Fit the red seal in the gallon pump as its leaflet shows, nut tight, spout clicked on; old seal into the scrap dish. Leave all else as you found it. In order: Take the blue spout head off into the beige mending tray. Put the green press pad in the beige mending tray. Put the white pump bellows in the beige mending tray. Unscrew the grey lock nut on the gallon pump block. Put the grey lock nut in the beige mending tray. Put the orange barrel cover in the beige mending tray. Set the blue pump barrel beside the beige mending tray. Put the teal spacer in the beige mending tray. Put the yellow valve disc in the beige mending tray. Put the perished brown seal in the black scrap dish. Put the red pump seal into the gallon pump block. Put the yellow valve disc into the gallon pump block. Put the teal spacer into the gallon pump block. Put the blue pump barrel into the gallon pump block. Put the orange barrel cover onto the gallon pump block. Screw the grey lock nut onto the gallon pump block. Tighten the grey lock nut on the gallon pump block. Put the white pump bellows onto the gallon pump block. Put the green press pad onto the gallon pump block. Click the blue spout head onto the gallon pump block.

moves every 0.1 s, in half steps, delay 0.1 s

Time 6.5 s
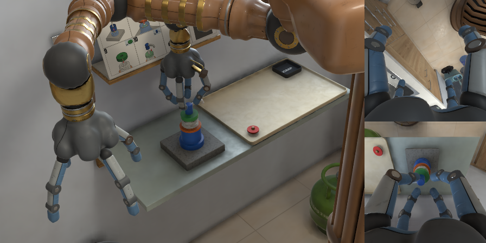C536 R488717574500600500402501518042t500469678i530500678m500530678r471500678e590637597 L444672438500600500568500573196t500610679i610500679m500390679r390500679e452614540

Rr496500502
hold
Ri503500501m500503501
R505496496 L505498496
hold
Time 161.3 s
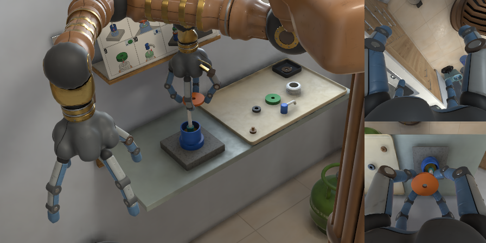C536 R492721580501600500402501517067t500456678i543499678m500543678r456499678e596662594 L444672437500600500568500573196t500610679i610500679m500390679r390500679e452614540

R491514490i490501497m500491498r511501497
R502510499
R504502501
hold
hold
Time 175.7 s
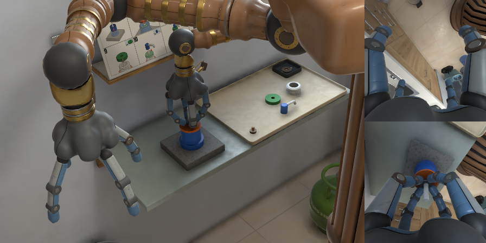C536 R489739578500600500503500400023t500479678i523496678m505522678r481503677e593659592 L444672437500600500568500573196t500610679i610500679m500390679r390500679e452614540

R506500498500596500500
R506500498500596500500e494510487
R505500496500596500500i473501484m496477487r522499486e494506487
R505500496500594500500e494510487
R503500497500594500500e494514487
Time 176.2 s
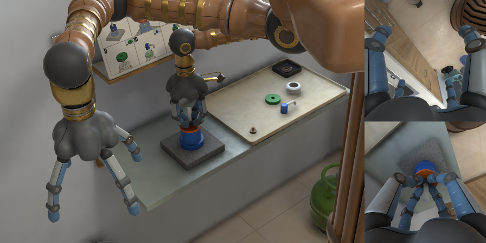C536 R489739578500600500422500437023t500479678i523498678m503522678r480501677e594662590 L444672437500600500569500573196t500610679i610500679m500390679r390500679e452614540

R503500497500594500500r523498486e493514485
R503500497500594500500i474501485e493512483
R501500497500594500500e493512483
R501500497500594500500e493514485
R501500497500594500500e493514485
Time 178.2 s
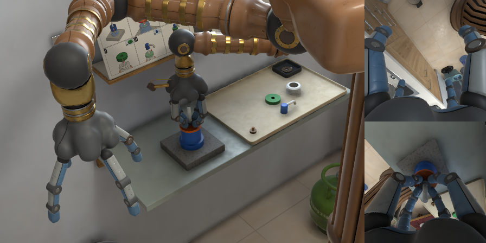C536 R489740578500600500559500581029t500476678i524500678m499524678r476499678e594675581 L444672437500600500568500573196t500610679i610500679m500390679r390500679e452614540

R502496499501402502500t500494501i507500501m501507501r492501501e496472520
R502496499501402502500t500495501r494501501e495472516
R504498499500404500500e492476509
R504498499497404499500e492478507
R504498499497402499500e491480505
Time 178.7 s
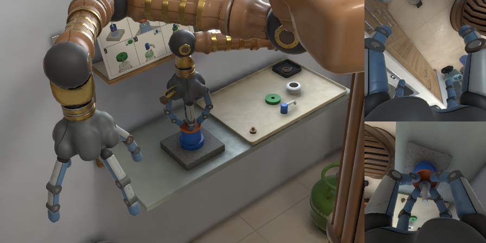C536 R490740578500600500471500596042t500469679i531500678m500531678r469499679e594669586 L444672437500600500568500573196t500610679i610500679m500390679r390500679e452614540

R502496499500402500500e491480505
R501496497500404500500e493480504
R503498497500406500500e492480502
R504498499500408500500e492482500
R504498499500408500500e492482500
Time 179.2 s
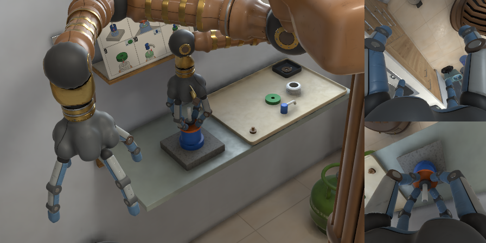C536 R489740578500600500406500533042t500469679i531500678m500531678r468500679e594665589 L444672437500600500568500573196t500610679i610500679m500390679r390500679e452614540

R502498499498406501500e492482500
R502496499500406500500e490482501
R504496499500408500500e489484499
R503498497500408500500e491486499
R502498499500408500500e491484499
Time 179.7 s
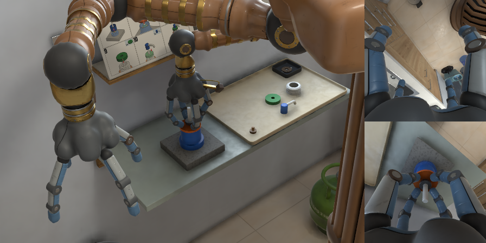C536 R489740578500600500411500454042t500469679i531500678m500531679r468500679e593662591 L444672437500600500568500573196t500610679i610500679m500390679r390500679e452614540

R503498497500408500500e491486497
R504496499500406500500e491486497
R501496497500406500500e491486497
R502498499500408500500e491488497
R503498497500408500500e491488497
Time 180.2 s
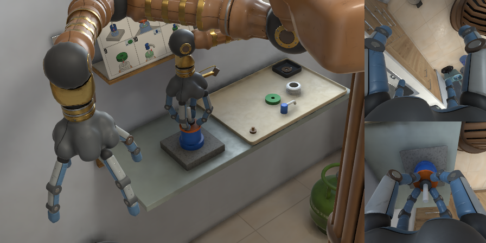C536 R489740578500600500490500400042t500469679i531500678m500531679r468500679e593657592 L444672437500600500568500573196t500610679i610500679m500390679r390500679e452615540

R504498499500426500500t500506500i495500500m500495500r506500500e492490496
R503498497500460500500t500511500i490500500m500490500r511500500e492494494
Rt500503499i496500499m500496499r505500499
R502498499501498502500t500509495i487500494m500487494r513500493
Rt500514492i480500489m500480489r520500489
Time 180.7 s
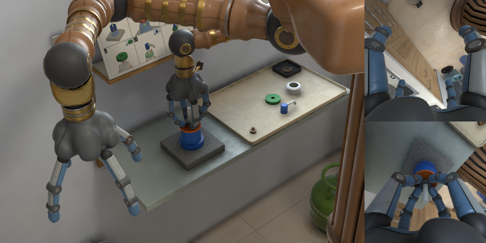C536 R489740578500600500535500406030t500476679i525500678m500525678r476500678e592656593 L444672437500600500568500573196t500610679i610500679m500390679r390500679e452615540

Rt500517491i475500486m500475486r524501486
Rt500511495i483500492m500483492r516500492
Rt500510495i484500492m500484492r515500492
R504494499500500500500
R502494499t500510495
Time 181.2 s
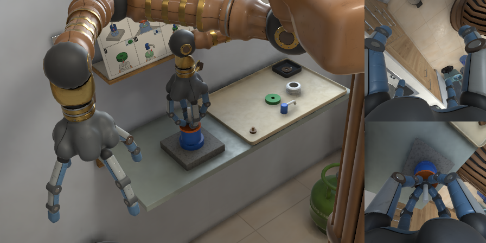C536 R489740578500600500535500406025t500478677i523500678m500523678r478500677e593656593 L444672437500600500568500573196t500610679i610500679m500390679r390500679e452615540

Ri482501491m499482491r516500492
Rt500512494i480501489m499480489r519499490
Rt500514492i477500487m499477487r521499488
Rt500515492i476500486m499476486r522499487
R502494499500506500500
R502494499500540500500e496512487
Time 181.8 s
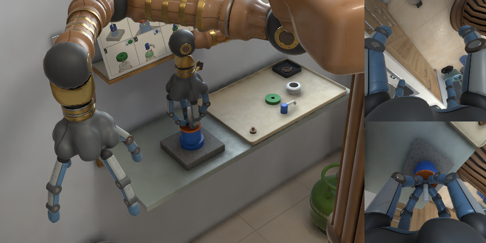C536 R489740578500600500534500406025t500479677i523500678m500523678r478500677e592656593 L444672437500600500568500573196t500610679i610500679m500390679r390500679e452615540

R503494497500576500500
R503494497500592500500
R503494497500594500500
R503494497500594500500i476502486e495508489
R504494499500594500500e495504489
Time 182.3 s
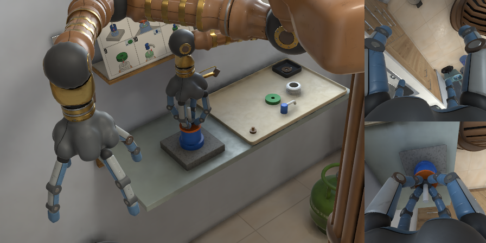C536 R489740578501600500452500412024t500479678i523499678m501522677r479501677e593661591 L444672438500600500568500573196t500610679i610500679m500390679r390500679e452615540

R502494499500592500500e494508487
R501494497502592499500e494510487
R502494499502594499500e494510487
R502494499500594500500e495510485
R502494499501592502500i476503486m497477486r521498488e495510485
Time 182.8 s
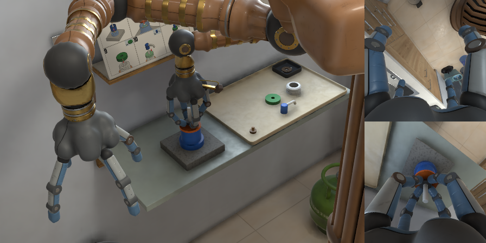C536 R489740578501600500401501483024t500478678i523499678m501522677r479500677e594665589 L444672437500600500568500573196t500610679i610500679m500390679r390500679e452615540

R501494497501592502500e495508485
R501494497500594500500e493510485
R502494499500594500500e493510485
R502494499501594502500e493510485
R502494499503596501500e493510483
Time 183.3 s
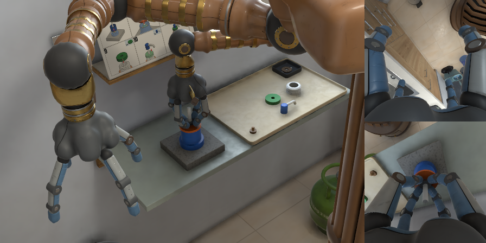C536 R490740578500600499426501567024t500478678i522499677m500522677r478499677e594669586 L444672437500600500568500573196t500610679i610500679m500390679r390500679e452614540

R502494499502598499500e493512483
R502494499500598500500e493512483
R502494499501598502500e495510483
R502494499503598501500e495510483
R502494499503596501500e492510482
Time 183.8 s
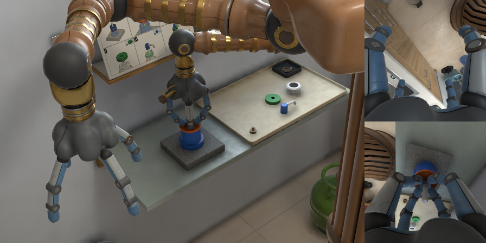C536 R490740578500600499512501599024t500478678i522500677m499522677r478499678e594674583 L444672437500600500568500573196t500610679i610500679m500390679r390500679e452614540

R502494499500596500500e492510482
R502494499500580500500t500509495i487502493m499487493r513500493e493506483
R502494499503546501500t500501500i499500500m500499500r501500500e493500490
R502494499503516501500t500499500i501500500m500501500r499500500
Rt500498500i502500500m500501500
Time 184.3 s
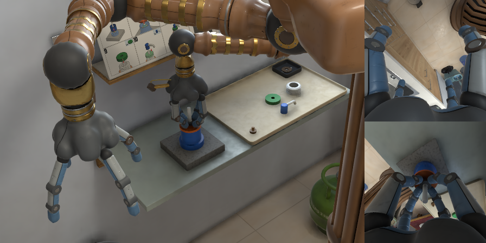C536 R489740578500600500565501576028t500477679i523500678m499524678r476500679e594676580 L444672437500600500568500573196t500610679i610500679m500390679r390500679e452614540

R504498499500480500500t500498499i502500499m500501499r499500499
R503498497500442500500t500498499i503500500m500502499r499500499
R503498497500412500500t500494500i506500501m501506500r495500500
R503498497500402500500t500494501m501507501r494501500e493472517
R502498499500402500500i504500501m501505501e493468519
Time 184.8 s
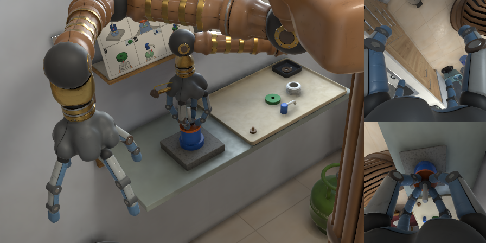C536 R489740578500600500521500598037t500471678i528500678m500528678r472499678e594675581 L444672437500600500568500573196t500610679i610500679m500390679r390500679e452614540

R503498501500404500500m500502501r498501501e493474513
R504498499500404500500i502500500e494478508
R504498499500402500500e494478506
R502496499498402501500e491480505
R504498499497404499500e490480503
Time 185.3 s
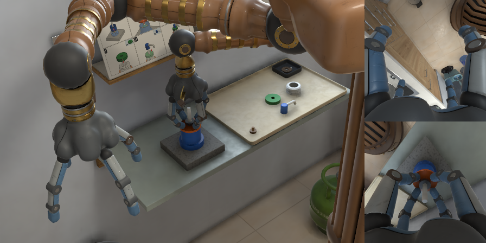C536 R489740578500600500426500568043t500469679i531500679m500531679r469500679e594668587 L444672437500600500568500573196t500610679i610500679m500390679r390500679e452614540

R503498497500406500500e490482503
R501496497500408500500e492482502
R504498499500408500500e490482501
R504498499500406500500e492482500
R502496499500406500500e492482500
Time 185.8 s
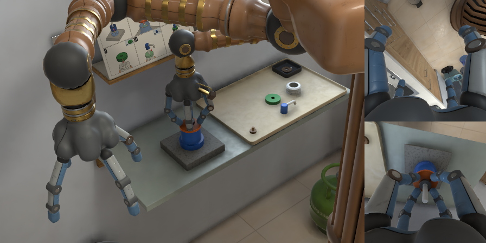C536 R489740578500600500400500492043t500469679i531500679m500531679r469500679e594665589 L444672437500600500568500573196t500610679i610500679m500390679r390500679e452614540

R504498499500408500500e492484500
R504498499500408500500e492484500
R501496497500408500500e491484499
R503496497500408500500e491486497
R504496499500406500500e491486499
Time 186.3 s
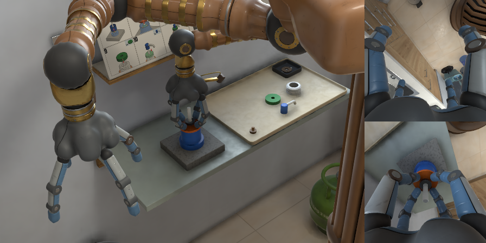C536 R489740578500600500444500417043t500469679i531500679m500531679r469500679e593661591 L444672437500600500568500573196t500610679i610500679m500390679r390500679e452615540

R504498499500406500500e491486499
R502498499500408500500e491486497
R501496497500410500500t500502500i499500500m500498500r502500500e491486497
R503498497500436500500t500507500i493500500m500493500r508500500e492492494
R503498497500472500500t500511500i489500500m500489500r506500499
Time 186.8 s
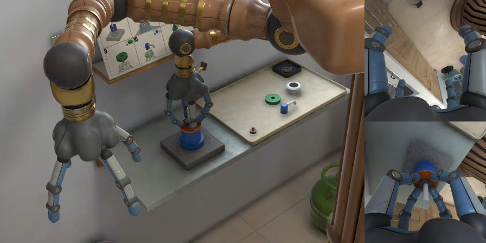C536 R489740578500600501528500404041t500470679i531500679m500530679r470500679e592657592 L444672437500600500568500573196t500610679i610500679m500390679r390500679e452615540

R502498499500492500500t500505500i494500500m500495500r506500499
Rt500504500i495500500m500498500r506500500
Rt500506497i492500496m500491495r508500497
Rt500512493i483500490m500481489r517500491
Rt500514492i479500488m500477487r520500488
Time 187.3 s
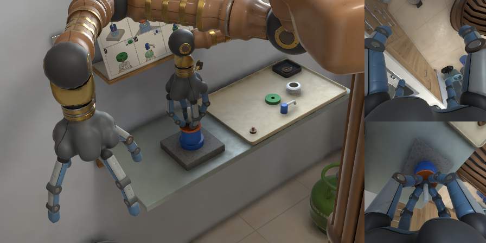C536 R489740578501600500535500406027t500478679i523500679m500524679r477500679e592657592 L444672437500600500568500573196t500610679i610500679m500390679r390500679e452614540

Rt500511494i483500491m500481490r516500491
Rt500511494r516500491
Ri483501491m501481490
R503498497
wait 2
R503498497500540500500
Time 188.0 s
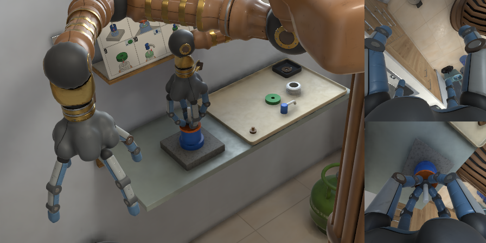C536 R489740578500600500535500406026t500478678i523500678m500524679r478500678e592657592 L444672437500600500568500573196t500610679i610500679m500390679r390500679e452614540

R503498497501580502500
R504498499501592502500t500513493i481501489m501479489r518501490
R504498499500594500500t500515492i478501488m501477487r521501488
R501498497500594500500t500517491i476501486m501474485r524501486
R501498497500594500500
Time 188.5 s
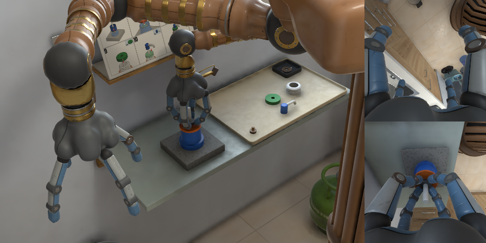C536 R489740578500600500461500408026t500478678i523500678m500524678r478500678e593662591 L444672437500600500568500573196t500610679i610500679m500390679r390500679e452614540

R501496497500592500500r523502486
R501496497500592500500t500517490e494508487
R501496497501594502500e495506489
R501496497501594502500e496510487
R501496497500592500500e493512485
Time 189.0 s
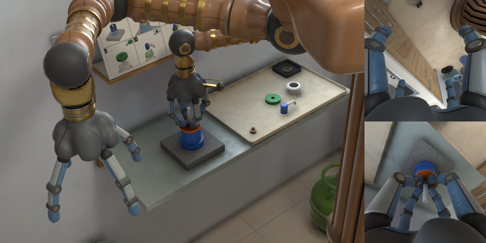C536 R489740578500600500403500474025t500478678i523500678m500523678r478500678e594666589 L444672438500600500569500573196t500610679i610500679m500390679r390500679e452614540

R501496497500594500500e493512483
R499496498500596500500e493510483
R499496498501596502500e493510483
R501496497503598501500e495512483
R499496498500598500500e493510483
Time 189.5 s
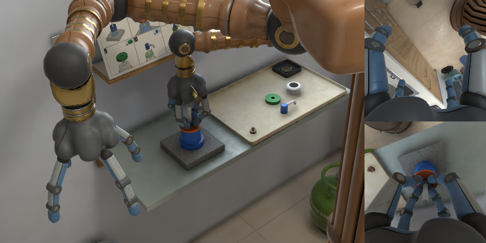C536 R490740578500600499421501562025t500478678i523500678m499523678r478499678e594670586 L444672437500600500568500573196t500610679i610500679m500390679r390500679e452614540

R500496500500596500500e493510483
R502496499503596501500m503475485r524503485e495512483
R502496499503598501500e494510481
R502496499501598502500e492510482
R502496499500598500500e492510482
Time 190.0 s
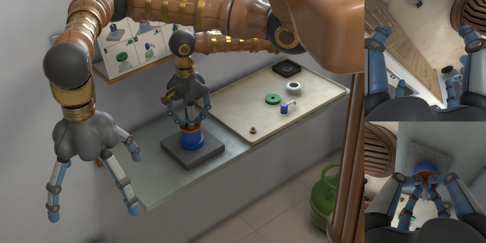C536 R490740578500600500504500600025t500479678i522500678m499523678r478500678e594675582 L444672437500600500568500573196t500610679i610500679m500390679r390500679e452614540

R502496499500598500500e492510480
R502496499503576501500t500508496i488500494m501487494r512502494e493508483
R502498499503540501500t500501500i499500500m500499500r501500500
R502498499500514500500t500499500i501500500m500501500r499500500
Rt500499499i501500499m500501499r499500499
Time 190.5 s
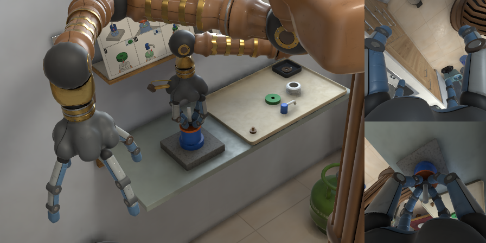C536 R489740578500600500564500576028t500477679i523500679m499524679r476500679e594677579 L444672437500600500568500573196t500610679i610500679m500390679r390500679e452614540

R502498499500478500500t500498499i502500499m500501499r499500499
R502498499500438500500t500498500i502500500m500502500r498500500
R504498499500410500500t500493500i506500500m501506500r494500500
R503498497501402502500i505500500e497476516
R503496497501402502500t500496500i504500500e496468522
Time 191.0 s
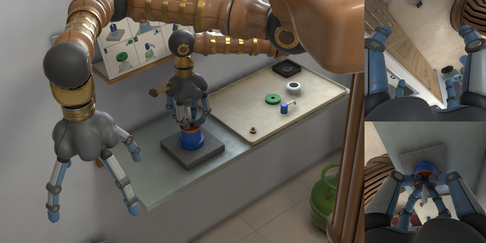C536 R489740578500600500520500598037t500472678i528500678m500528678r472499678e594674582 L444672437500600500569500573196t500610679i610500679m500390679r390500679e452614540

R504496501500402500500t500498501i502500501e493470517
R504498499497402499500e491478511
R502498499497404499500i501500501e492480507
R502498499500404500500e491480505
R502498499500404500500e493478504
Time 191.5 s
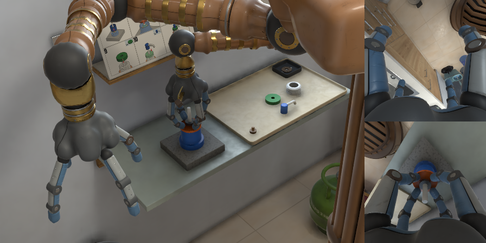C536 R489740578500600500439501579043t500469679i531500679m500531678r469499678e594670586 L444672437500600500568500573196t500610679i610500679m500390679r390500679e452615540

R503498497500406500500e492480502
R504496499500408500500e492482502
R504498499500408500500e492482502
R502498499500406500500e492482500
R502498499500406500500e492482500
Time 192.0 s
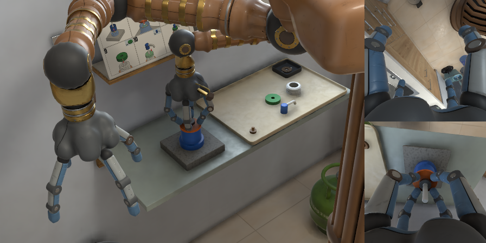C536 R489740578500600500400500490043t500469679i531500679m500531678r469499678e594664589 L444672437500600500568500573196t500610679i610500679m500390679r390500679e452614540

R504498499500408500500e492484500
R504498499500408500500e492484500
R503498497500408500500e491484499
R501496497500408500500e491484499
R501496497500406500500e491486499
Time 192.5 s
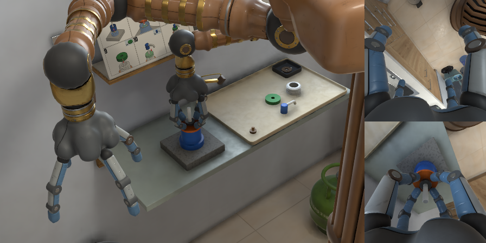C536 R489740578500600500446500416043t500469679i531500679m500531678r469499678e593660591 L444672437500600500568500573196t500610679i610500679m500390679r390500679e452614540

R504498499500406500500e491486499
R504496499500408500500
R502496499500412500500t500503500i497500500m500499501r501501501
R503498497500440500500t500508500i492500500m500493501r507501501
R503498497500474500500t500508500m500492500r508500500
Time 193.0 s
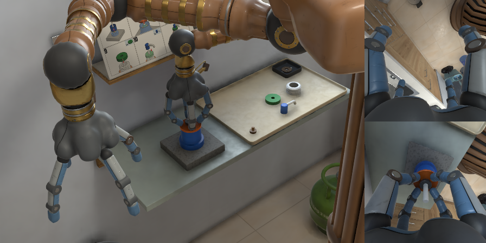C536 R489740578500600500528500404041t500470679i530500679m500531679r469500679e593658592 L444672437500600500568500573196t500610679i610500679m500390679r390500679e452614540

R504498499500492500500t500505498i492500497m500492497r508500497
Rt500502500i498500500m500497500r502500500
Rt500502499i497500499m500498499r502500499
Rt500506497i490500496m500491496r509500496
R501498497500504500500t500511494i483500491m500483491r516500492
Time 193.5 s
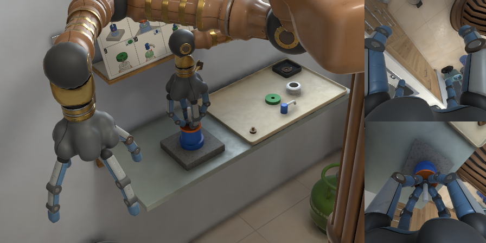C536 R489740578500600500535500406026t500478678i523500679m500524678r477500678e593658592 L444672437500600500568500573196t500610679i610500679m500390679r390500679e452614540

R501498497500536500500t500512494i481500490m500481490r518500491
R502498499501574502500i481500489r517500491
R502498499501590502500t500512493i480501488m499480489r518499490
R501498497500594500500t500514492i477501486m499478487r520499488
R501498497500594500500t500516492i475501485m499476486r522499487
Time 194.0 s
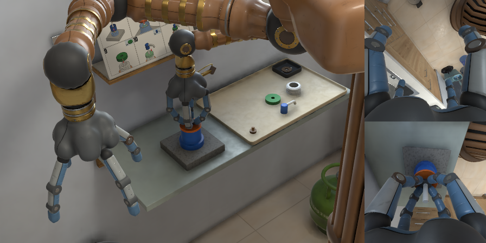C536 R489740578500600500480500402024t500479677i522500678m501522678r479500678e593660591 L444672437500600500568500573196t500610679i610500679m500390679r390500679e452614540

R501496497500592500500
R501496497500592500500e494508487
R501498497500594500500e495506489
R501498497501594502500e494510487
R501496497501594502500e495512485
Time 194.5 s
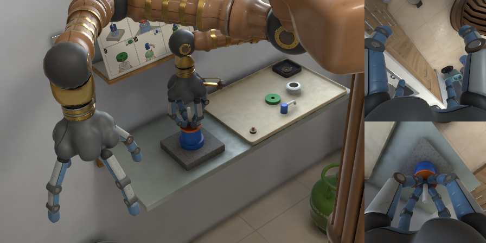C536 R489740578500600500407500464023t500479678i522500678m500522678r479500677e594665589 L444672437500600500568500573196t500610679i610500679m500390679r390500679e452614540

R502498499500594500500e493512483
R502498499500594500500e493512485
R502496499500594500500e493512485
R502498499501596502500e495512483
R501498497503598501500e495512483
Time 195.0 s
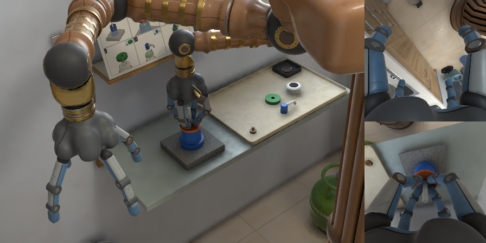C536 R490740578501600499415501552023t500479678i522500678m500522678r479500677e594670586 L444672437500600500568500573196t500610679i610500679m500390679r390500679e452614540

R501498497502598499500e493512483
R502498499500598500500e493512483
R502496499501598502500e495512483
R502496499503596501500e494510481
R502498499503596501500t500516490i476502485e492510482
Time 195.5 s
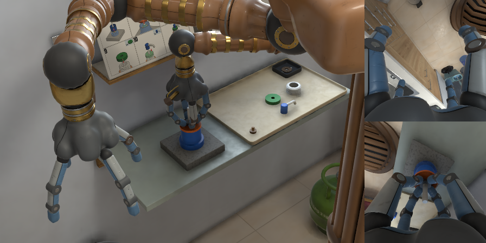C536 R490740578500600499493501600023t500479678i521500678m500522678r478500678e594674582 L444672437500600500568500573196t500610679i610500679m500390679r390500679e452614540

R502498499500598500500
R502496499500598500500
R502498499503580501500t500509495i486501493m500487493r513500494
R502496499503544501500t500501500i499500500m500499500r501500500
R502496499500516500500t500499500i501500500m500501500r499500500
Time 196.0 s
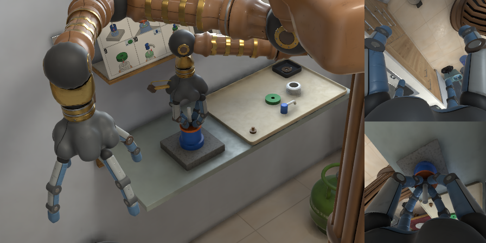C536 R489740578500600500562500578024t500478678i521500678m499522678r478500678e594678579 L444672437500600500568500573196t500610679i610500679m500390679r390500679e452614540

Rt500499500i501500500m500501500
R504498499502480499500t500498499i502500499m500501499r499500499
R504498499503440501500i503500499m500502499r498500499e495484510
R503498497501410502500t500493500i507500500m501506500r494500500e497478516
R504498499500402500500m501507501r493500501e494478514
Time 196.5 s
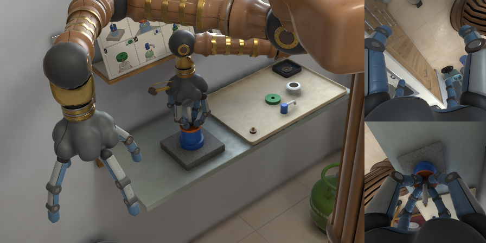C536 R489740578500600500539500592031t500475678i525500677m499525678r474499678e594677579 L444672437500600500569500573196t500610679i610500679m500390679r390500679e452614540

R504498499500402500500t500495501i505500501m500505501e493478511
R502498499498402501500r498501501e493478511
R502498499497402499500
R503498497500404500500
R503496497500406500500
